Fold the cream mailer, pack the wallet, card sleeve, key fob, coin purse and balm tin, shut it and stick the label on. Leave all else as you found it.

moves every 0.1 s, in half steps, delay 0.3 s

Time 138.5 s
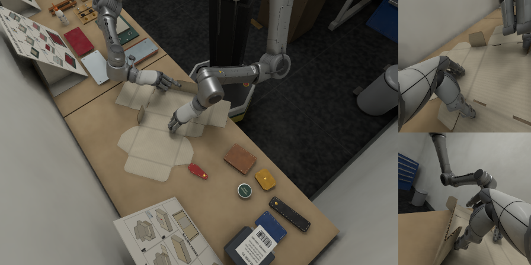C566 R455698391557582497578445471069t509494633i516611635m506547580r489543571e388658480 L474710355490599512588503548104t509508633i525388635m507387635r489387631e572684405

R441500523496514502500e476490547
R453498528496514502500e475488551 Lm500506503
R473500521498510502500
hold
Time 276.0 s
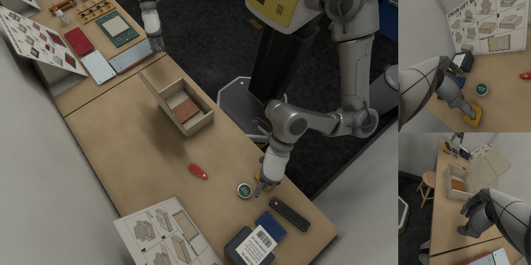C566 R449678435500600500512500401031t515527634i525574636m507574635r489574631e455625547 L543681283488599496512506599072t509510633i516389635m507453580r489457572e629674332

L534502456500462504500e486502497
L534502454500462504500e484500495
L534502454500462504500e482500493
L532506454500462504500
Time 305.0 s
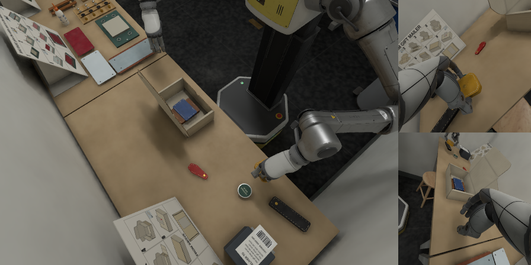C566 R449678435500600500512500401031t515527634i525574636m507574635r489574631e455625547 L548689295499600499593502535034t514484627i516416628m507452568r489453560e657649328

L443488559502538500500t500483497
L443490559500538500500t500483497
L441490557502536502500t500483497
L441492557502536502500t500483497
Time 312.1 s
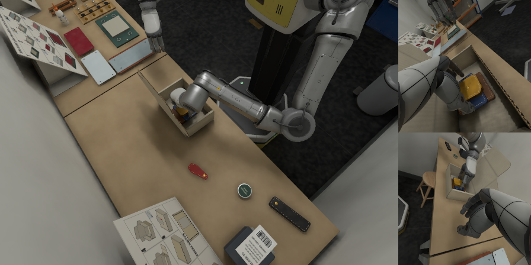C566 R449678435500600500512500401031t515527634i525574636m507574635r489574631e455625547 L475701368499600501564502423055t511498634i516400636m507453580r489457571e573663325

L502490500
L504474500
L504460500
L504456500e490488496
L510446493
L527430479
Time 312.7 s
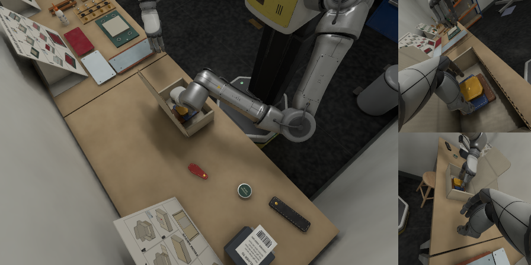C566 R449678435500600500512500401031t515527634i525574636m507574635r489574631e455625547 L475697368499600501564502423055t511498634i516400636m507453580r489457571e573661324

L544432458
L559454433
L566480415
L567494407
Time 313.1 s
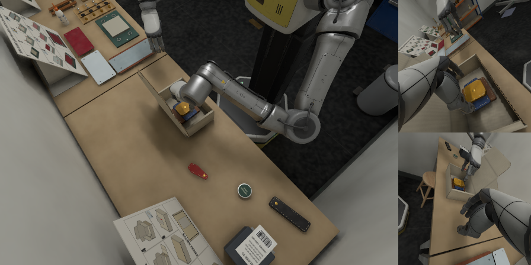C566 R449678435500600500512500401031t515527634i525574636m507574635r489574631e455625547 L479685364498600501564502423055t511498634i516400636m507453580r489457571e576656319

L567500407
L567502407500496498500
L565504407500492498500
L563504405500484498500
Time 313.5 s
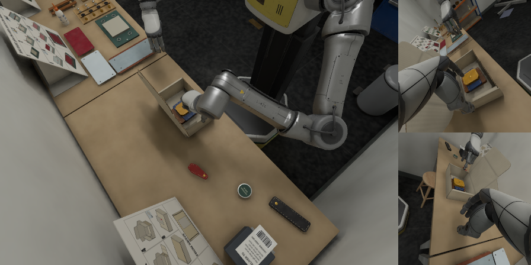C566 R449678435500600500512500401031t515527634i525574636m507574635r489574631e455625547 L493682347498600501564502423055t511498634i516400636m507453580r489457571e591651313

L561504405500480498500
L559506405500478500500
L557508405500478500500
L557510405500478498500
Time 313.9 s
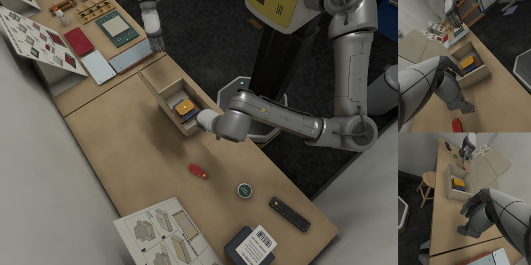C566 R449678435500600500512500401031t515527634i525574636m507574635r489574631e455625547 L505683327498600502571502430055t511498634i516400636m507453580r489457571e608647310

L555512405500478498500
L555512405498476500500
L555512403498476500500
L555512403498478500500
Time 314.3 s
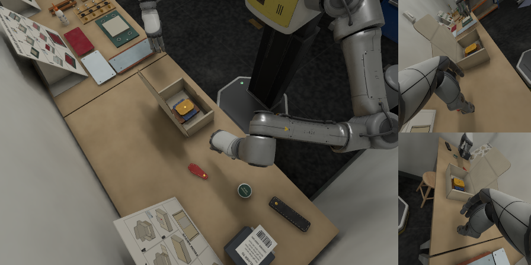C566 R449678435500600500512500401031t515527634i525574636m507574635r489574631e455625547 L517685308499600502582502442055t511498634i516400636m507453580r489457571e621643309

L553518407500478500500
L551530410498480500500
L540542430498484498500
L524548459
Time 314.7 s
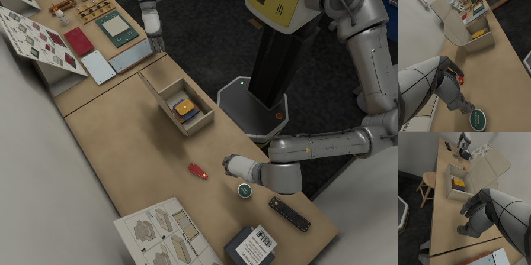C566 R449678435500600500512500401031t515527634i525574636m507574635r489574631e455625547 L528688288498600502590503456055t511498634i516400636m507453580r489457571e629641310

L511540485
L504520498
L500502502
L500498504
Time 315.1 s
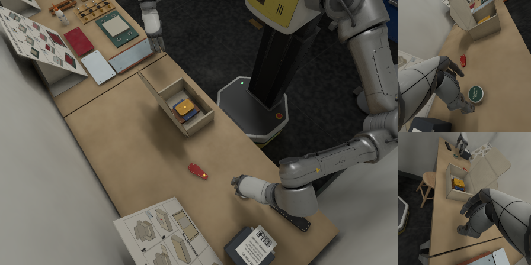C566 R449678435500600500512500401031t515527634i525574636m507574635r489574631e455625547 L534698278499600501593502463055t511498634i516400636m507453580r489457571e630643311

hold
hold
hold
L500498504
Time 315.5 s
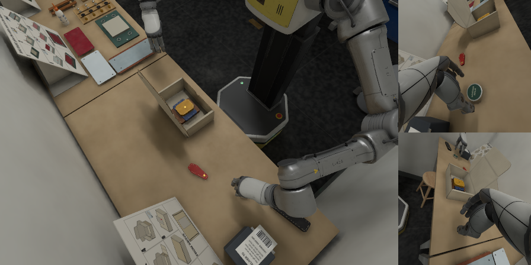C566 R449678435500600500512500401031t515527634i525574636m507574635r489574631e455625547 L534698278499600501593502463055t511498634i516400636m507453580r489457571e630643312

hold
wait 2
L502530502t500498500i500502500
L502560502t501496500i501503500
L502564502
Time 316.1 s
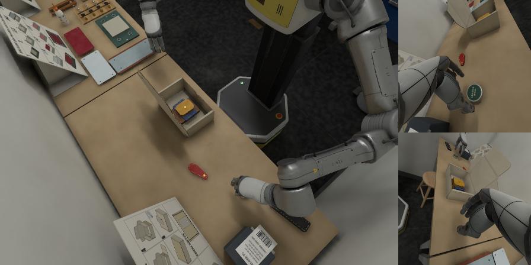C566 R449678435500600500512500401031t515527634i525574636m507574635r489574631e455625547 L534698278499600501593501463055t511498634i516400636m507453580r489457571e630643312

L500546500t501496499i500503499
L500528502i500504498
L502516504t500494500i500506500m500500499
Lt501498499i500501499m500501500
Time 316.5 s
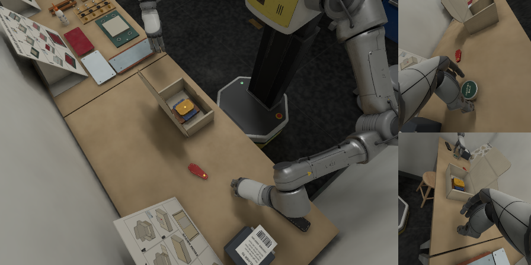C566 R449678435500600500512500401031t515527634i525574636m507574635r489574631e455625547 L534707278499600501593501462050t511494634i517403636m507453580r489457571e628648313

Lm500501500
Li500499499m500500501
Lm500499500
L502508502t501497498i500502498
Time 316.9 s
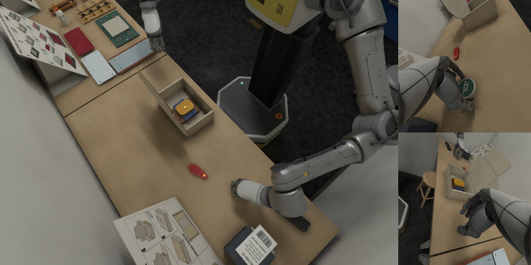C566 R449678435500600500512500401031t515527634i525574636m507574635r489574631e455625547 L534711278499600500593501462046t512493633i516408634m507453580r489457571e627649314

Lt502494495i500506495
Lt502491492i500509492
Lt502489492i500509492
Lt502490495i500504495
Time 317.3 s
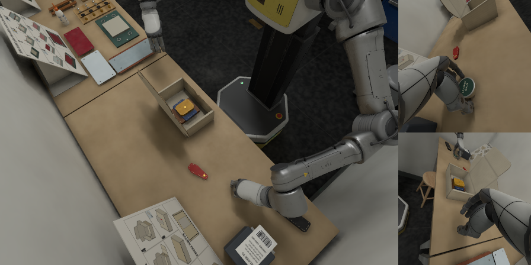C566 R449678435500600500512500401031t515527634i525574636m507574635r489574631e455625547 L534711278500600500593500462042t512490630i516410631m507453580r489457571e627650314

Lt500499500i500500501
L502494502t499498503i501507500m500500498r500500499
L502486502t500491502i502514498m500500496r500500497
L502472502t500485499i502516496
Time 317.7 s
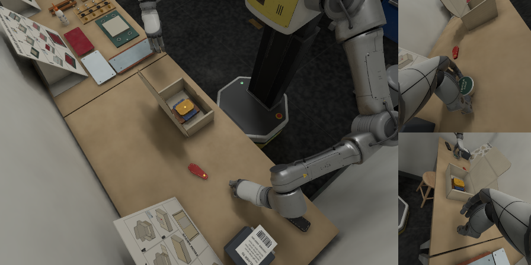C566 R449678435500600500512500401031t515527634i525574636m507574635r489574631e455625547 L534712278499600501593501462031t514481623i516415624m507453580r489457571e627650314

L502448502t501483498i502513497m500500497r500500497
L502430502t501483495i502514495m500500497r500500497
L500446502t501484495m500500497r500500497
L500476502t501484496m500500497r500499497
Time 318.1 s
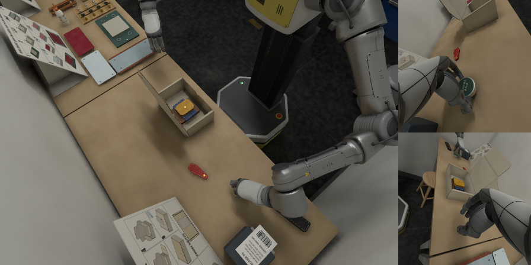C566 R449678435500600500512500401031t515527634i525574636m507574635r489574631e455625547 L534707278499600501593501462030t514482626i517419625m507453576r489457568e629648313

Lt501485497i502514496m500500497r500499497
Lt501485497m500500497r500499497
L500492504t501485497m500500497r500499497
L493462518500504502500t501485497m500499497
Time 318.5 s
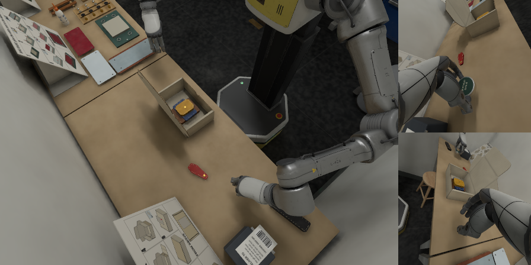C566 R449678435500600500512500401031t515527634i525574636m507574635r489574631e455625547 L534700278499600501593501463030t514482625i517419624m507453572r489456564e630645312

L484432535500508502500t501485498r500499499
L471434561500512500500t501485498r500498499
L460456582500516498500t501484498
L453476594502518500500t501484497
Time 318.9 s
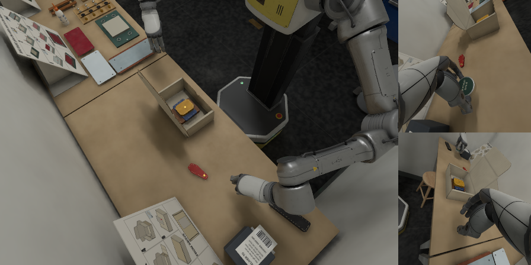C566 R449678434500600500512500401031t515527634i525574636m507574635r489574631e455625547 L533696280498600501592502461030t514482625i517419624m507452568r489455561e630644312

L453482596502518500500t501484497
L455488598502516500500t501484497
L453488598500516500500t501485497
L453488596502518500500t501485497
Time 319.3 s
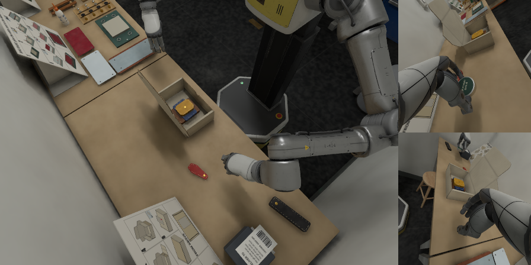C566 R449678435500600500512500401031t515527634i525574636m507574635r489574631e455625547 L524687296498600501587502451031t514482625i517419624m507452568r489453560e627642310

L451488596502518502500t501485497
L451488596502518502500t501485497
L451488596500516500500t500485497
L449490596500516500500t500485497
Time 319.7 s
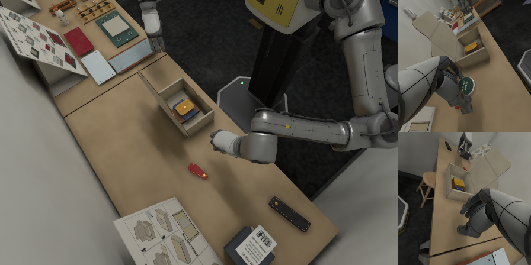C566 R449678435500600500512500401031t515527634i525574636m507574635r489574631e455625547 L513685318499600501580502440031t514482625i517419624m507452568r489453560e617646310

L445492593500518502500t500485497
L441498589502518502500t500485497
L438500585502516500500t500485497
L434504581500512500500t500485497
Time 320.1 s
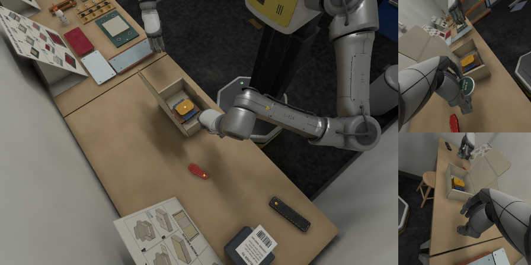C566 R449678435500600500512500401031t515527634i525574636m507574635r489574631e455625547 L503683335499600501573501432030t514482625i517419624m507452568r489453560e607649311

L432504579500508502500t500485497
L430504579500504502500t500485497
L434504577t500485497
L445504563t500485497
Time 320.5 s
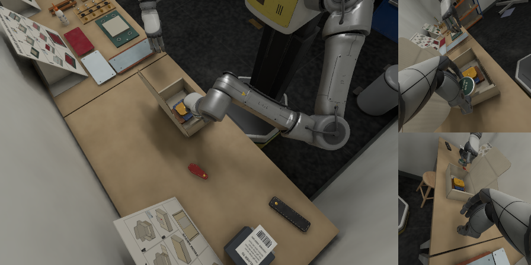C566 R449678435500600500512500401031t515527634i525574636m507574635r489574631e455625547 L487684354500600501565501424030t514482625i517419624m507452568r489453560e585654315

L462502544t500485497
L481500523t500485497
L496500508t500485497
Lt500485497
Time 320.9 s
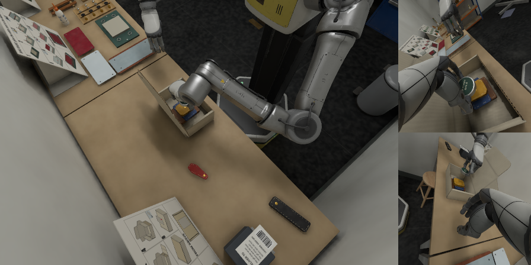C566 R449678435500600500512500401031t515527634i525574636m507574635r489574631e455625547 L475685367500600501564501423030t514482625i517419624m507452568r489453560e570656321

Lt500485497
Lt500485497
Lt500485497
L504498498t500485497
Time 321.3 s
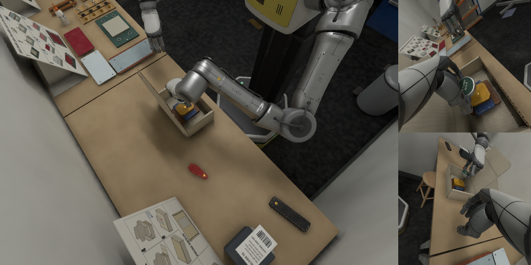C566 R449678435500600500512500401031t515527634i525574636m507574635r489574631e455625547 L474686368499600501565502424030t514482625i517419624m507452568r489453560e570656322

Lt500485497
L504498498t500485497
Lt500485497
Lt500485497
Lt500485497
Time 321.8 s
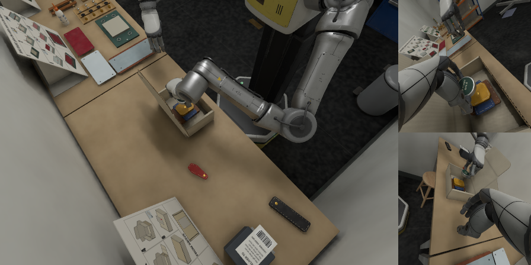C566 R449678435500600500512500401031t515527634i525574636m507574635r489574631e455625547 L474686368499600501565502424030t514482625i517419624m507452568r489453560e570656322

L502510500t500485497
L504530500t500485497
L504548502t500485497
L504554504t500485498i502513497
L504546504t500485497
L504532500t500485497
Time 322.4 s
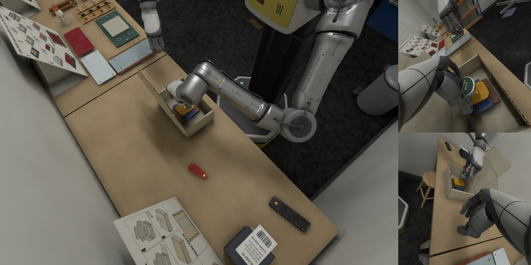C566 R449678435500600500512500401031t515527634i525574636m507574635r489574631e455625547 L474691368499600502565502424030t514482625i517419624m507452568r489453560e571659323

L502520500t500485497
L502518500t500485497
L502514500t500485497
Lt500485497
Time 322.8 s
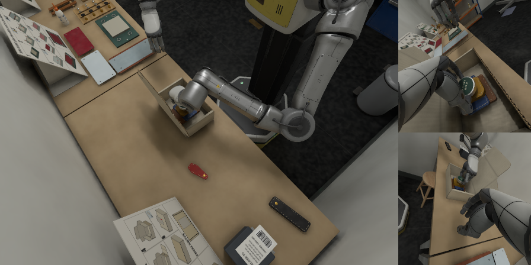C566 R449678435500600500512500401031t515527634i525574636m507574635r489574631e455625547 L474698368499600502565502424030t514482625i517419625m507452568r489453560e572662325

Lt500485497
Lt500485497
Lt500485497
Lt500492499i501507499
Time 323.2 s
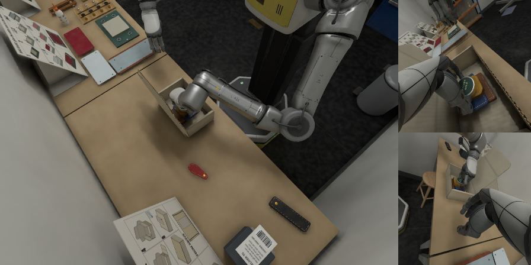C566 R449678435500600500512500401031t515527634i525574636m507574635r489574631e455625547 L474701368499600501565502424030t514482624i517419625m507452568r489453560e572663325

Lt500500501i500501500
Lt500501501i500500501
Li500500501
Lt500500501i500500502
Lt500501502i500499502
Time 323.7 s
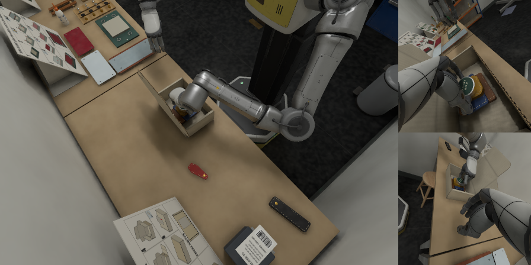C566 R449678435500600500512500401031t515527634i525574636m507574635r489574631e455625547 L474701368499600501565502424032t514482625i517418625m507452568r489453560e572663325

Lt498506505i500495505m500500501
Lt497511507i500493508m500501506r500502505
Lt498510505i500493506
Li500492503m500500507r500501506
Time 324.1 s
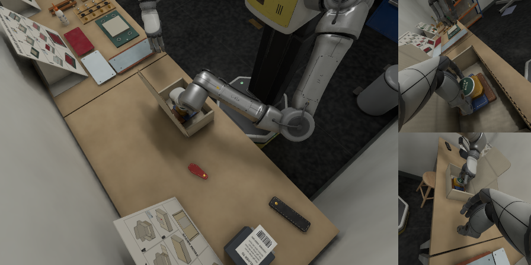C566 R449678435500600500512500401031t515527634i525574636m507574635r489574631e455625547 L474701368499600501565502424037t513486628i517414629m507452568r489453560e572663325

Lm500500506r500501506
Lt500499500i499496500m500500505r500501505
Lt500501500r500501503
hold
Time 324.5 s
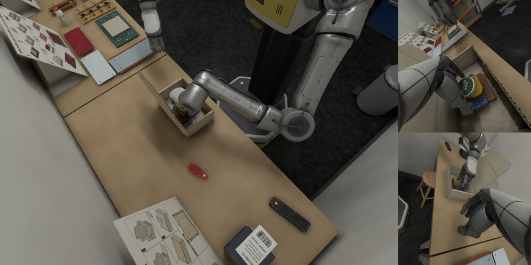C566 R449678435500600500512500401031t515527634i525574636m507574635r489574631e455625547 L474701368499600501565502424051t511495634i517404635m507452576r489455567e572663325

hold
Lr500500501
Lm500500501
hold
L502496498
L502494498
L502494500
L504494500
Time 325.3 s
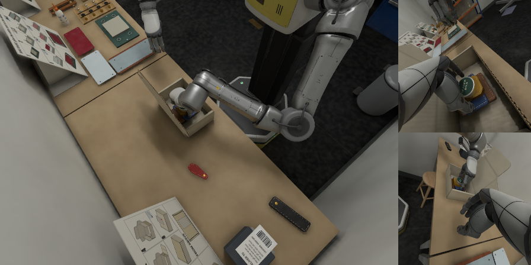C566 R449678435500600500512500401031t515527634i525574636m507574635r489574631e455625547 L474701368499600501565502424052t511496634i516402635m507453580r489456572e572663325

L504494500
hold
hold
hold
